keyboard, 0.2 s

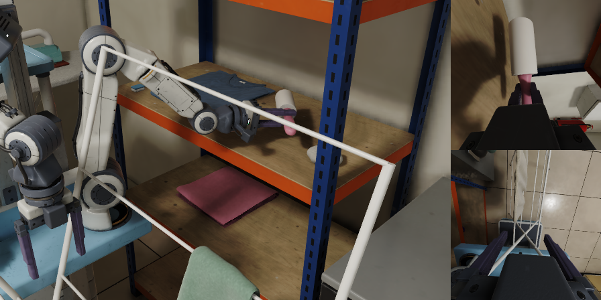R -297 602 678, 0 100 0, -72 0 -69, 80. L 177 544 1172, 94 13 33, 15 -99 -2, 18. Camera 717, 1 48 88, 100 -1 0

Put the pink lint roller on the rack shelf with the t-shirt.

L> d5 f21 w13 k1 q1 j1 x18
